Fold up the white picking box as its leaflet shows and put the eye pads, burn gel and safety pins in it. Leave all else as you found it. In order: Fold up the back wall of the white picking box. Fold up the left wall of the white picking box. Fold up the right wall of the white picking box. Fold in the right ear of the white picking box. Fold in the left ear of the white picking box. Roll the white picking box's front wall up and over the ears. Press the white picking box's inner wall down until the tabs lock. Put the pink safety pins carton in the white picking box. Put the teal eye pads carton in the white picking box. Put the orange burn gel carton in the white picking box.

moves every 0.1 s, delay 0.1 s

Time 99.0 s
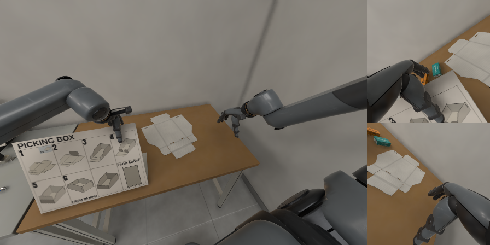C539 R555601365496600502461496592096t517487622i529606624m506607625r482607621e588496280 L425591351505600501536499407096t517513622i529394623m506393625r482393621e385547257

hold
R500498500 L500498500
R500493500e500494500 L500494500e500494500
R500487500e501487500 L500487500e500487500
R500481500e500481500 L500481499e500481500
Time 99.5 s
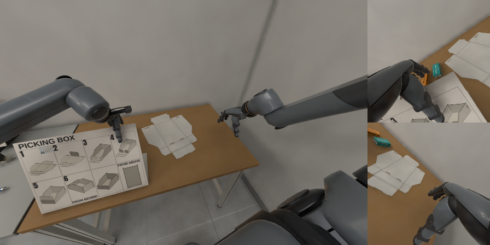C539 R555600365496600502461496592096t517487622i529606624m506607625r482607621e588496280 L425591351505600501536499407096t517513622i529394623m506393625r482393621e385547257

R500477499e498478499 L500477499e500479500
R500474499e498477497 L500474499e500477500
R500477500e499479499 L500477500e500478500
R500480500e500480500 L500480500e500480500
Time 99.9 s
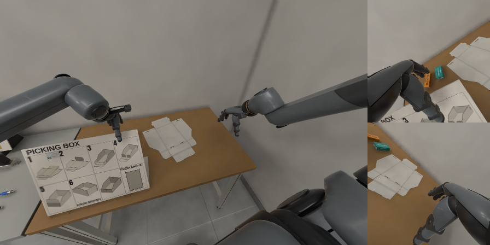C539 R555599365496600502461496592096t517487622i529606624m506607625r482607621e587496280 L425590351505600501536499407096t517513622i529394623m506393625r482393621e385547257

R500481500e500480500 L500480500e500480500
R500480500e500480500 L500480500e500480500
R500480500e500480500 L500479500e500480500
R500480500e501480500 L500480500e500480500
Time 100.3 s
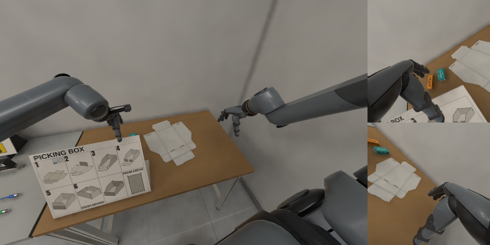C539 R555599365496600502461496592096t517487622i529606624m506607625r482607621e587496279 L425589351505600501536499407096t517513622i529394623m506393625r482393621e385547257

R500480499e500480500 L500480500e500480500
R500479500e500480500 L500480500e500480500
R500481500e500480500 L500481500e500480500
R500481500e500480500 L500481500e500480500
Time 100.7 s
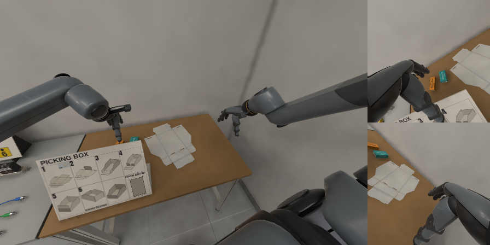C539 R555599365496600502461496592096t517487622i529606623m506607625r482607621e587495280 L425590351505600501536499407096t517513622i529394623m506393625r482393621e385546257

R500480499e500480500 L500480500e500480500
R500481500e500480501 L500481500e500481500
R500486500e503483503 L500486499e500483500
R500493500e504490503 L500492499e500489500
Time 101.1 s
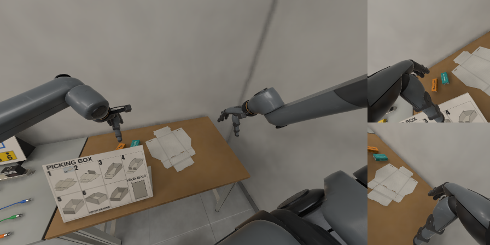C539 R555600365496600502461496592096t517487622i529606623m506607625r482607621e588496280 L425591351505600501536499407096t517513622i529394623m506393625r482393621e385547257

Re502497501 L500498500
R500499500
hold
hold
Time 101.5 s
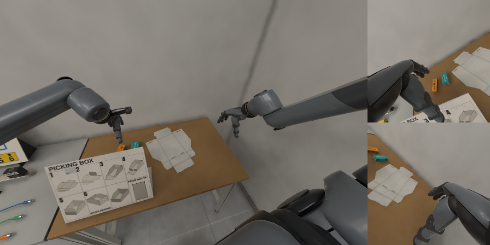C539 R555601365496600502461497592096t517487622i529606623m506607625r482607621e588496280 L425591351505600501536499407096t517513622i529394623m506393625r482393621e385547256

hold
hold
L503500500500500498500
L509502500501501496500
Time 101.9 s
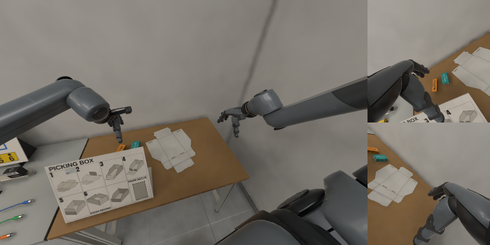C539 R555601365496600502461496592096t517487622i529606623m506607625r482607621e588496280 L425591351506600501536499407096t517513622i529394623m506393625r482393621e385547257

L515504499501502493500e499501498
L520504498501502489500e499502499
L526503496502502485500e498503497
L533503495502502481500e498504497
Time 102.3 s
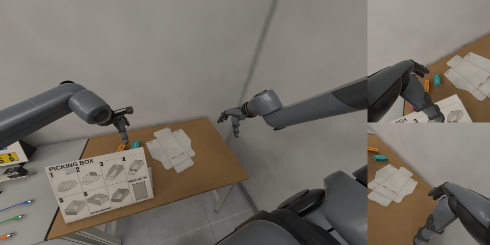C539 R555601365496600502461496592096t517487622i529606623m506607625r482607621e589496280 L435594350521598503533496406096t517513622i529394623m506393625r482393621e384549256

L538502494502501477500e497506496
L542498493501500474500e497507496
L545494491500499470500e497508495
L546488490500498466500e496508493
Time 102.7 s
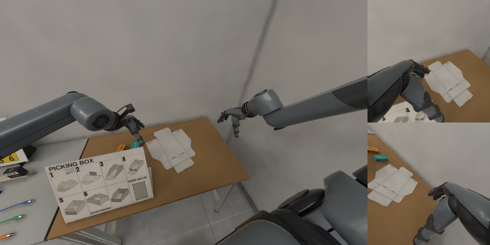C539 R555601365496600502461496592096t517487622i529606623m506607625r482607621e588496280 L455594348557582504529485405096t517513622i529394623m506393625r482393621e384551254

R500500500 L545481489499496463500e495509491
L541474490497493459500e497510493
L535468492494491456500e496512491
L526463496492489454500e497512492
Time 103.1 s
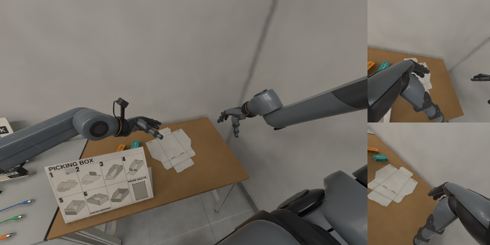C539 R555601365496600502461496592096t517487622i529606623m506607625r482607621e588496280 L476583344593536510523466409096t517513622i529394623m506393625r482393621e382555251

L515459501491485452500e496511490
L502458506488482450500e496514489
L487459511485480448500e497512490
L471465517481477445500
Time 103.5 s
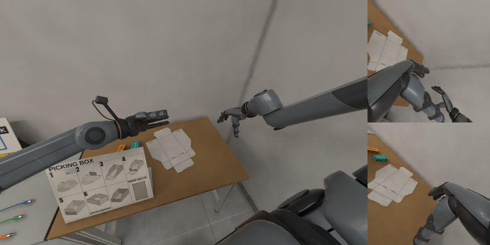C539 R555601365496600502461497592096t517487622i529606623m506607625r482607621e588496280 L480563346589469534508438422096t517513622i529394623m506393625r482393621e380559247

L456474522478474442500
L444487523475472440500
L435504521473470439500
L432519516472469438500
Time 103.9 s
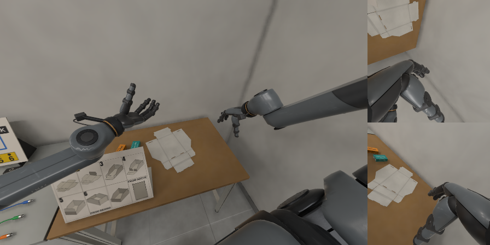C539 R555600365496600502461496592096t517487622i529606623m506607625r482607621e588496280 L453554359506442581464423447096t517513622i529394623m506393625r482393621e379564242

L438528509472471436500e500512493
L450531501474474435500e501508496
L465529496477476437500e501507498
L479525492480478440500e502506501
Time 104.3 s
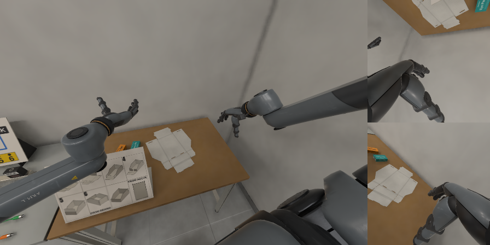C539 R555601365496600502461496592096t517487622i529606623m506607625r482607621e588496280 L430566361443502582424461448096t517513622i529394623m506393625r482393621e380568240

L490522489482479443500e502504502
L498520487484480447500e501505500
L504519485484481451500e502505501
L508517483484481455500e501505500
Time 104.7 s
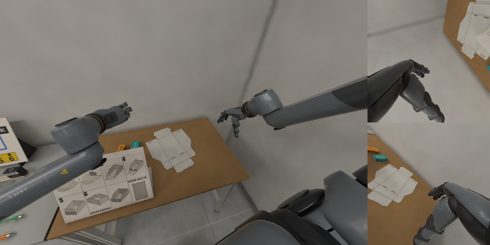C539 R555601365496600502461496592096t517487622i529606623m506607625r482607621e588496280 L426575356446560560427503432096t517513622i529394623m506393625r482393621e380571240

L511515481484481458500e501505499
L513513480483482462500e501504499
L515510480484483467500e501503500
L515507481485484471500e501503500
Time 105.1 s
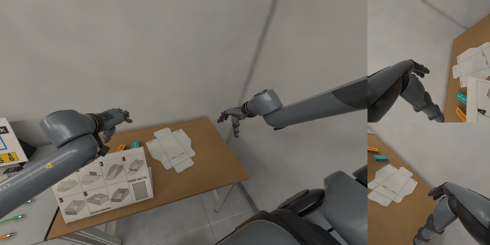C539 R555601365496600502461496592096t517487622i529606623m506607625r482607621e588496280 L432585345484595527460519410096t517513622i529394623m506393625r482393621e381572240

L515505482485485474500e501503500
L514504483486487478500e501502501
L512503485488489482500e500503499
L510501487490490485500e500502499
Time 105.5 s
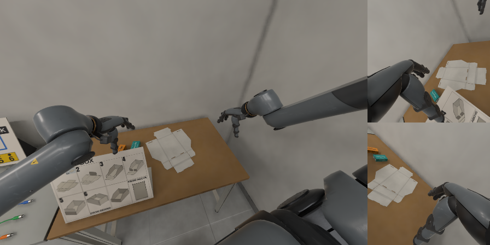C539 R555601365496600502461497592096t517487622i529606623m506607625r482607621e588496280 L437588337510599509481511402096t517513622i529394623m506393625r482393621e381574240

L509500488491492488500
L507500490492494491500
L505501494494496494500
L503500497497498497500
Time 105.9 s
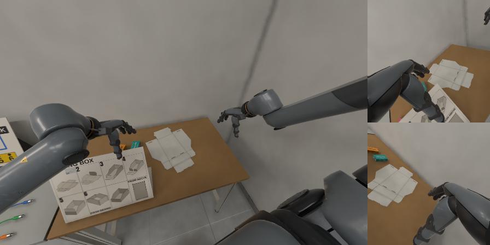C539 R555600365496600502461496592096t517487622i529606623m506607625r482607621e588496280 L441589332525597499493501400096t517513622i529394623m506393625r482393621e381575240

L501500499499499499500
hold
hold
hold
B505500493
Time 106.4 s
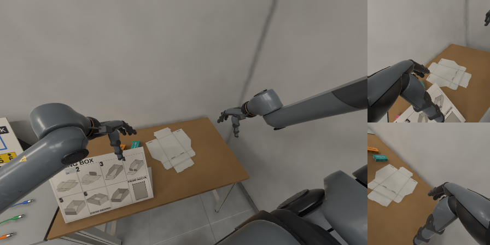C539 R555600365496600502461496592096t517487622i529606623m506607625r482607621e588496280 L441589332525597499493500400096t517513622i529394623m506393625r482393621e381575240

B514500479
R500501502 B525499462
R501502504 L500502505 B535498447
L501502507 B542498438
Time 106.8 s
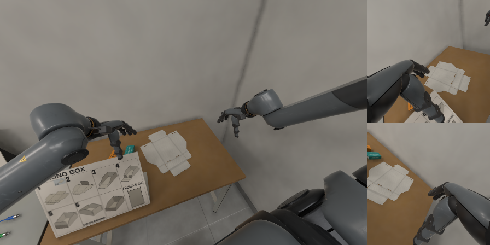C539 R555600365496600503461496592096t517487622i529606623m506607625r482607621e588496282 L441588333525597499493501400096t517513622i529394623m506393625r482393621e381575241

B546497435
B546497435
R502500499 B542498440
B535498451
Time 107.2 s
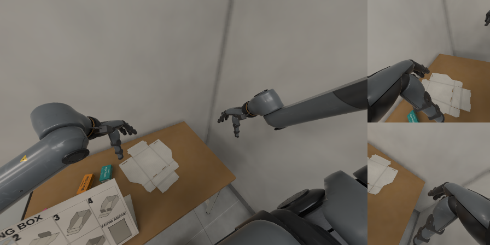C540 R556601365496600502461497592096t517487622i529606623m506607625r482607621e589496279 L442589332525597498493500400096t517513622i529394623m506393625r482393621e382575239

B526499463
R500498497 L500499496 B515499480
R499498497
R498498496 L499498495
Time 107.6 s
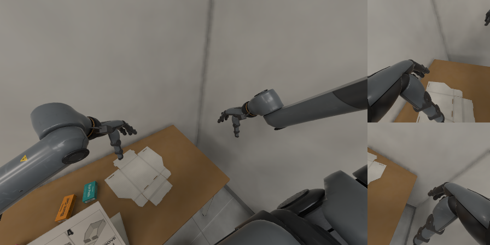C540 R555601365496600502461497592096t517487622i529606623m506607625r482607621e588496279 L441589332525597498493500400096t517513622i529394623m506393625r482393621e381575239

hold
hold
hold
hold
